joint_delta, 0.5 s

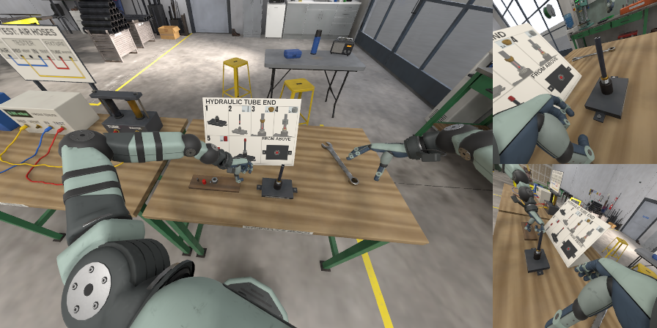R joints 117 28 45 58 18 -65 -65, 593 -162 201, -34 24 -91, 57 82 0, 81, tips 13 -10 103, 18 89 104, 3 89 105, -11 90 102. L joints 112 66 53 114 28 1 -49, 484 204 66, -12 -41 -90, -97 24 3, 24, tips 13 -14 91, 13 -64 92, 5 -37 62, -8 -34 55. Torso joints 743. Base. Head 25 49. Camera 125 34 613, 59 28 -76, 43 -90 0

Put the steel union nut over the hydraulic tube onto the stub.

R498499500497499499500500 L544650464399585250188500t500500500i500500500m500500500r500500500
